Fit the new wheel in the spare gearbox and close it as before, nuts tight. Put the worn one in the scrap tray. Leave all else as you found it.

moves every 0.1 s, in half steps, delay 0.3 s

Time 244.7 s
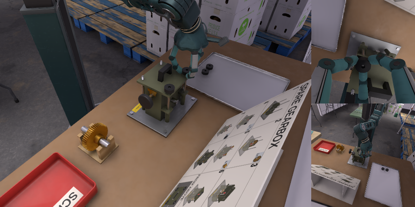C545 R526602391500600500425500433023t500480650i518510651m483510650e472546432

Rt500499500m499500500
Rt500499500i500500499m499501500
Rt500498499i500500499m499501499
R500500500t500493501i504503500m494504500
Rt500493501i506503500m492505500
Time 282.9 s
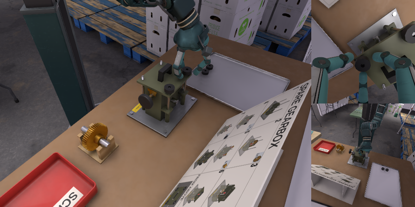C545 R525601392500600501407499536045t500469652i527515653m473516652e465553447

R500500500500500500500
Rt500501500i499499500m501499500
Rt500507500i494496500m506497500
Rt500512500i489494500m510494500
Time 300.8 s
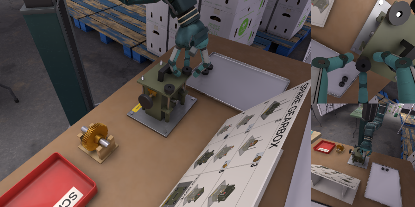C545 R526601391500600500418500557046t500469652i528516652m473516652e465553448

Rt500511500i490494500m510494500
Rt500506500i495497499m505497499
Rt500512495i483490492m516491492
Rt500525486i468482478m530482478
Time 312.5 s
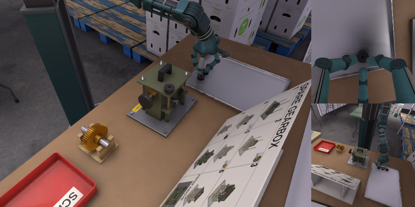C545 R548629430501600500401501487036t500471651i522513651m479512651e472553455

R500498500m499501500
R498490500e500490500
R498482500e500482500
R500484500e502482500
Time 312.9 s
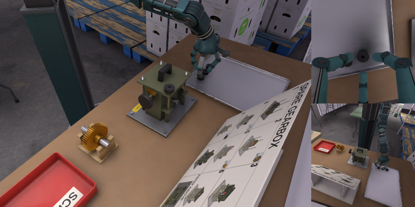C545 R548628430500600500401500487045t500469653i527515652m474515652e472553455

hold
hold
hold
hold
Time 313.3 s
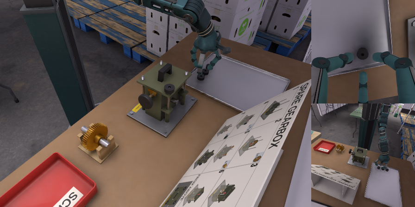C545 R548626430500600500401500487046t500469653i527515652m473516652e472550455

R491462483
R481426465500498500500
R474418454
R470424450500498502500
R470430446
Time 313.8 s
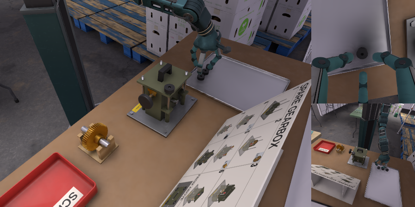C545 R547620428501600500401501486046t500469653i527515652m473516652e470550454

R469432442500498502500
R467436436
R465440433
R462448431500498500500
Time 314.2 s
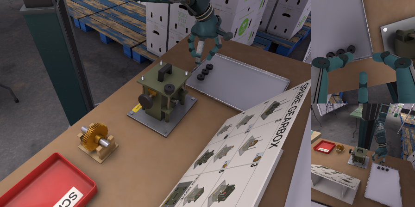C545 R540604417500600500401501485046t500469653i527515652m473516652e468550451

R459460431
R454476427500498502500
R450488424
R448494422
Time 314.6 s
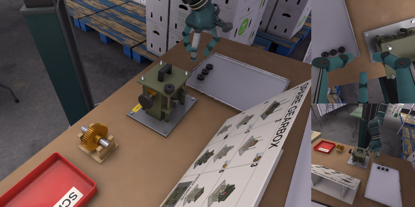C545 R532591402501600500401501484046t500469653i527515652m473516652e468549443

R450498424500498500500
R454504429
R457510437498498500500
R462514447
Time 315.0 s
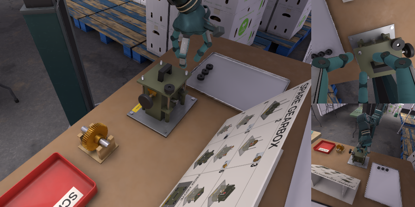C545 R521589385500600500401500483046t500469653i527515652m473516652e467545434

R471514458500496502500
R484508475
hold
R500500500
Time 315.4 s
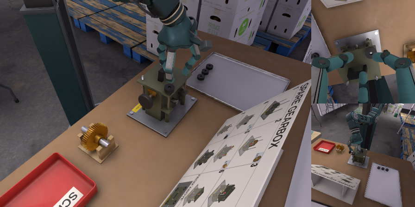C545 R512591372500600500402500481046t500469653i527515652m473516652e465542426

hold
R500502502
R500510500
R502518500
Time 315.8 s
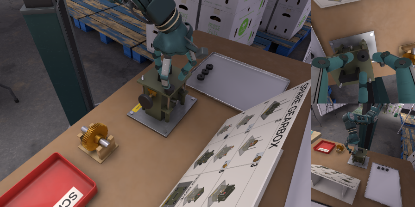C545 R510592370500600500402500480046t500469653i527515652m473516652e465542426

R502522500
R500524502
R500522502
R500520502
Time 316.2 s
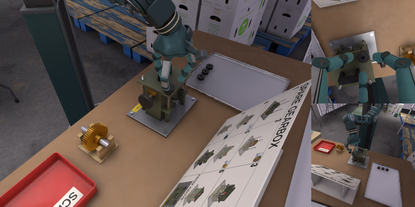C545 R511594370500600500402500480046t500469653i527515652m473516652e465542426

R500522500
R500522500
R500514500
hold
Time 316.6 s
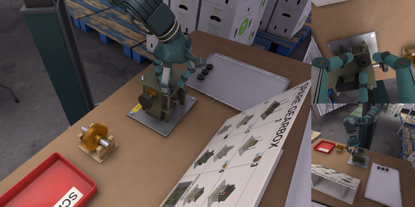C545 R511600370500600500402500480046t500469653i527515652m473516652e465542426

hold
Rt500506500i495497500m504498500
Rt500511500i490494500m509495501
Rt500512500i490494500m509495501
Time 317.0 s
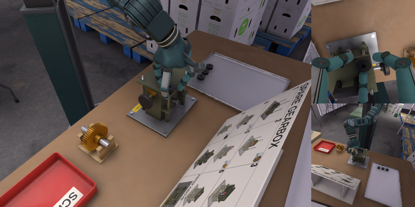C545 R511602370500600500402500480046t500469653i527515652m473516652e465542426

Rt500505500i495497500m508495500
Ri500500499
Rt500515493i481489489m517490491
Rt500528484i466480475m531482477
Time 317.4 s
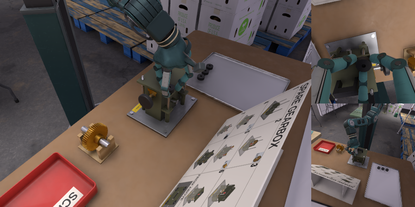C545 R511602370500600500402500480028t500478653i520511653m481511652e465542426

Rt500533478i460477467m537479469
R500502500500490500500t500530482i464479472m534481474
R502500500500468500500t500531481i463478471m534480473
R500500500500454500500t500532480i462478469m536479470
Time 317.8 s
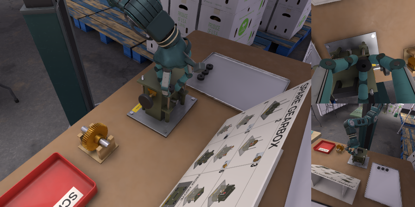C545 R511602370500600500402500480024t500480652i518511652m483510652e465542426

R498502502502450500500i464479470
R499502508502448500500i467480472
R498500506500448500500t500529482
R498502506500448500500
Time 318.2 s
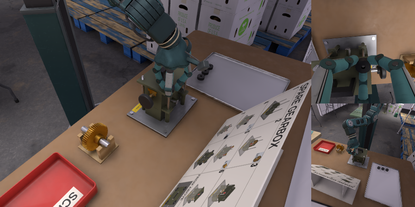C545 R511602369500600500409500458022t500482651i515509651m481511652e467539421

R498502506502450500500
R498502506502450500500
R498502504500450500500
R498502504500450500500
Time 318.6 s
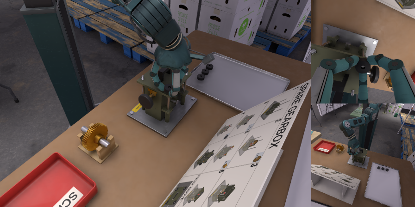C545 R511602370500600499432500427022t500482651i515509651m481511651e471533415

R496500504500450500500
R496500502502452500500
R496500500502452500500i466481472
R496500502500462500500i466482473
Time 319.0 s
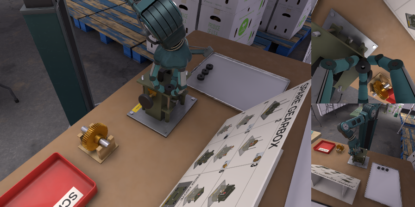C545 R511602370500600499464499407022t500482651i515509651m481511652e476526410

R496500500500482500500i466482473m538477470
Ri465482473m538477470
Ri465482473m538477470
Rt499529482i465482473m538477470
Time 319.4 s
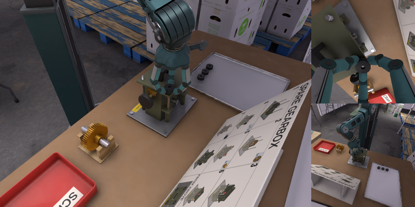C545 R511602370500600500493500400022t500482651i515509651m481511652e480519406

Rt500516492i480490489m522487488
Rt500501500i499500500m501500500
Rt500499500i501500500m499500500
Rt500499500m499500500
Rt500498499i501500499m499501500
R498502500t500498499i501501499m498501500
Rt500491500i508505500m492504500
Rt500490501i510506500m491505501
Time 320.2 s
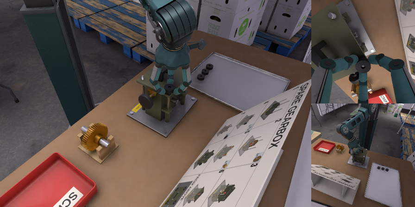C545 R511602370500600500494500400028t500479652i518511652m479512652e480518406

Rt500493501m491505501
Rt500495501i503502500m498501500
R502500502500508500500t500496501m501499500
R502500502500520500500
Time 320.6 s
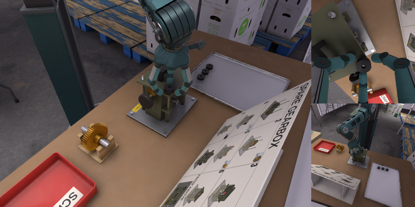C545 R511602370500600500494500400046t500471652i527516652m471517652e480519406

R500502500498544500500
R500502498498578500500t500498501i500500501
R500502500500598500500t500499501
R500502502500604500500t500501500i499499500m502499500
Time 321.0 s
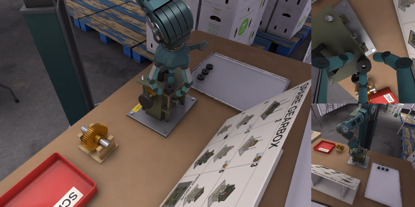C545 R511602370500600500476500403047t500468652i527516652m472516652e477524409

R500502500498604500500t500507498i491495497m509495497
R500504500498604498500t500501500i499500500m501500500
R500502500500582498500
R500500500500540498500
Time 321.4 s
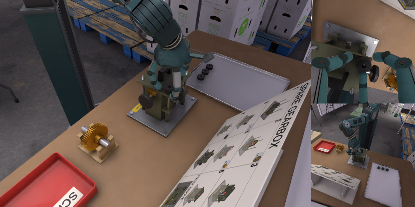C545 R511602370499600500416499446043t500469652i526515652m474515652e468537420

Rt500499500m497502501
Ri501501500
hold
Rt500506500i495497500m504498501
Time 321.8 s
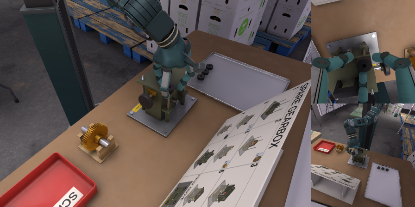C545 R511602370500600501402501481044t500468653i526515652m475515652e465542426

Rt500512500i490494500m509495501
Rt500512500i490494500m510494500
Rt500505498i493496497m507496497
Rt500515491i478487486m521488487
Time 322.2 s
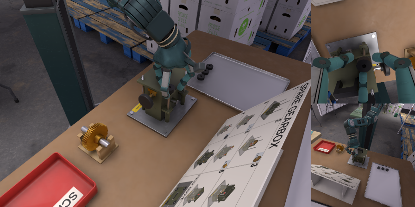C545 R511602370500600501402500480037t500474653i523513653m476514653e465542426

Rt500525484i467481475m531482477
R502500502498480500500t500523488i469482479m528484481
R502498502498446500500t500527484i464479471m533481474
R502498500500422500500t500531480i460476464m536479469
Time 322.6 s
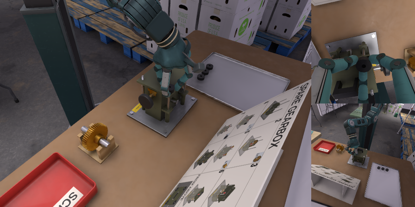C545 R511602370500600501402500480024t500481650i519511651m483510650e465542426

R504500500502412500500t500534476i456474457m538478464
R510500497504410500500t500538474i454473455m536479465
R516500499502410498500t500540473i454473454m532482470
R522500502502408498500m532482467
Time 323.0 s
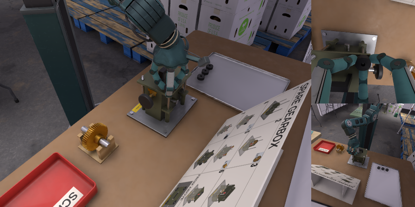C545 R509602370499600499423499436023t500477651i520512653m489506648e468536419

R529500506502406498500m528484470
R535500511504426498500i456475455m524486474
R537498517504462498500t500538474i462478461m522487476
hold
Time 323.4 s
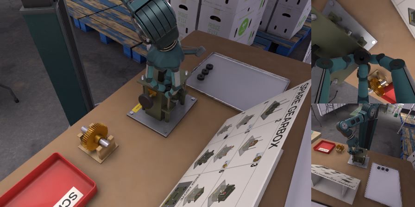C545 R506602368499600499477499403009t500478650i513508649m500500642e476524408

hold
Rt500532481i467481471m519489482
R536498523t500513495i486492492m508496494
Rt500499500i499500500m499500500
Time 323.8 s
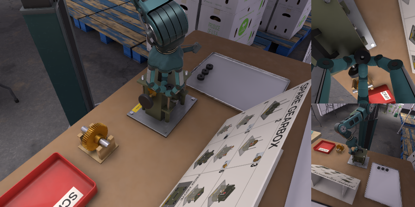C545 R506602367498600500492500400008t500478650i513508649m500500642e479519405

Rt500499500i501500500
Rt500499499i501500499m499500499
Rt500501499i500500499m501500499
R526502520t500498499i502501499m498501500
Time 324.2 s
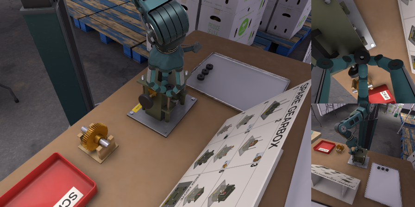C545 R507602368499600500492499400017t500474652i516509651m496502644e479519405

Rt500494500i508504500m489507503
R509506513t500491501i511506501m486508503
Rt500495501i509505501m486508503
R500502502t500500501i504502501m488507503
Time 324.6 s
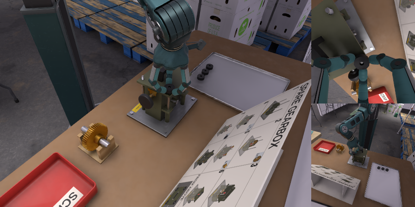C545 R511601369500600500494500400032t500470651i520512650m483510649e480518405

Rt500502501m496503502
Rt500503500i500500501m501499501
hold
hold
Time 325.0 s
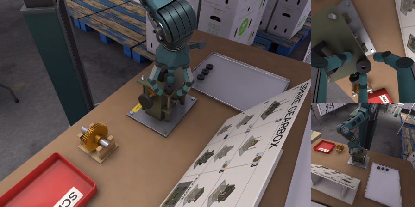C545 R511602370500600500494500400052t500466653i528516652m469518652e480519406

Rt500501500
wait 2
R502500500t500502499i497498499m503498499
Rt500501500i499499500m501499500
R500500500500506500500
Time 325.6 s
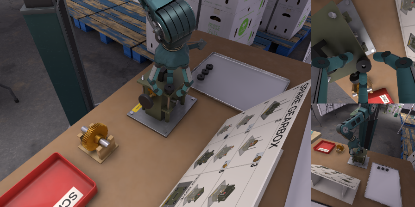C545 R511602370500600501494501400048t500468652i528516652m472516653e480519406

R500500498500518500500
R498502498498530500500
R498500498498536500500t500499500
R498502500500540500500
R500502500500544500500
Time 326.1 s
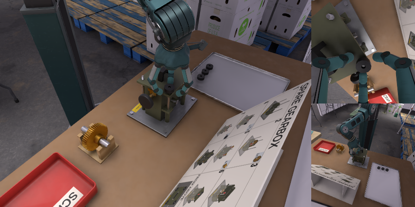C545 R511602370500600500484500401046t500469652i527516652m473516652e478522408

R502500500500546498500
R500500500500546498500
R500502502500548500500
R503502508500552500500m503498499
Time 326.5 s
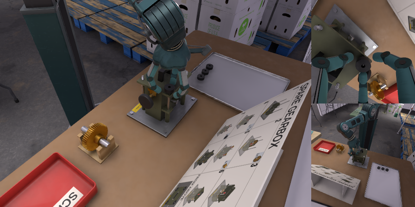C545 R511602370499600500454500411047t500469652i527516652m472516653e473529412

R503502512502554500500
R503504518504556500500m504497499
R508504523504560498500t500501500m505497498
R510504529504566498500t500503499i496498499m506496498
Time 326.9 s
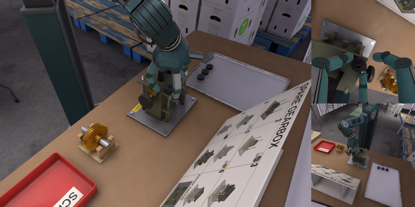C545 R510601367500600498425499434048t500468652i527516652m470517653e469535417

R515504533506556498500t500508498i490495497m511494496
R523502538506532498500t500513496i486492494m515491494
R516502521t500501500i503502501m498501501
R504500502i508505503
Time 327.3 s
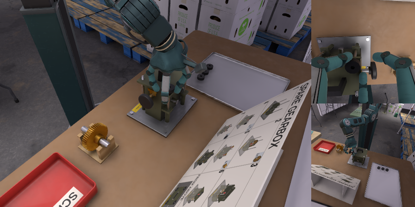C545 R507602365499600498404498472047t500466653i525515652m473516653e465541424

R496502494t500493502i507504502m490506503
Rt500504501i501501501m503498501
Rt500511501m509495501
Rt500511500i499500500
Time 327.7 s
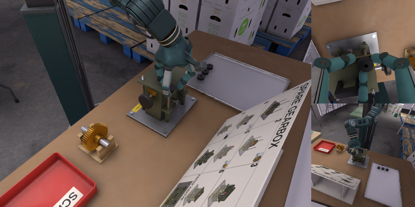C545 R512602371499600500402499480042t500470652i526515652m476514652e465542426

Rt500505498i491495497m506497498
Rt500512493i479488491m514492491
Rt500520488i470483483m524486482
R500500496500486498500t500518490i477486486m523487484
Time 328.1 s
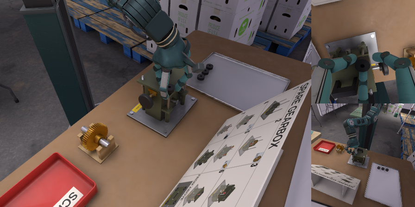C545 R510601370500600500402500480033t500477653i526515653m481511653e465542426

R498498496500460500500t500518490i477487486m524486484
R500498496498440500500t500520489i474485483m526485482
R500498496500436500500
R500498496500440500500
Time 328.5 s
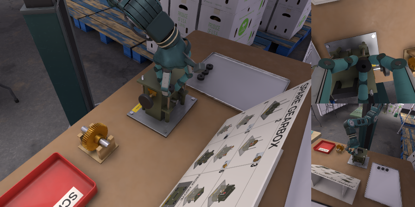C545 R511602370500600501404500472024t500480650i519511650m483510650e466541424

R502498496500442500500t500519490
R502498496500444500500
R502498496500446500500
R502498496500448500500
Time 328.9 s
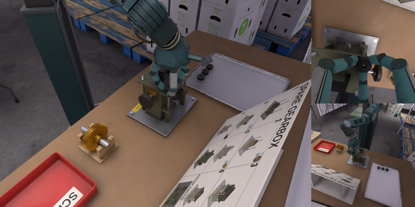C545 R511602370500600500426500433024t500481650i519511650m483510650e470534417

R502498498500452500500
R502498498500454500500
R504498498500456500500
R504498498500464500500i473485483m525484483
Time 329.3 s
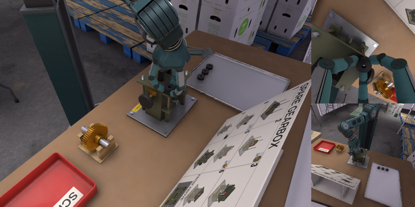C545 R510602370500600500458500409024t500480650i519511650m483510650e475527411

R504498498500482500500i473485482m525484482
Rm525484482
Ri473485482m525484482
Ri473485482m525484482
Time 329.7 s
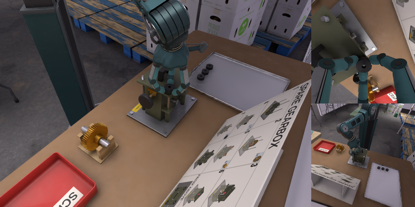C545 R510602370500600500484500401024t500480650i519511650m483510650e478521407

Rt500511495i484491492m515491492
Rt500501500i498499500m502499500
Rt500499500i501500500m499500500
Rt500499500i501501500m499501500
Rt500499499i501501499m499501499
Rt500498499i502501499m499501499
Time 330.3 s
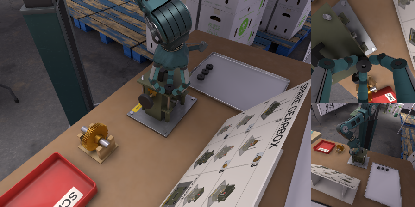C545 R510602370500600500485500401026t500479651i519511651m482510651e478521407

Rt500494500i505503501m495503500
Rt500491501i505503502m493504501
Rt500493502i504503502m493504502
Ri503502501m496502501
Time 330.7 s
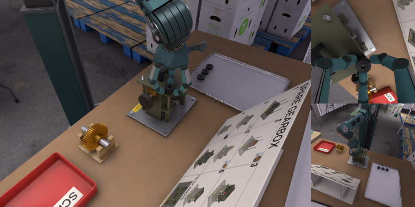C545 R511602370500600500485500401033t500476650i522513650m479512651e479521407

R498500500500506500500i502501501m499501501
R498500498500518500500
R498500498500530500500t500499501
R500500498500540500500
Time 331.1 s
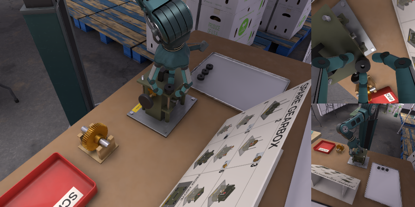C545 R511602370500600500483500401045t500469652i526515652m473516652e478521407

R500500500500546500500
R500502500500550500500
R500502502500552500500
R500502502498554500500
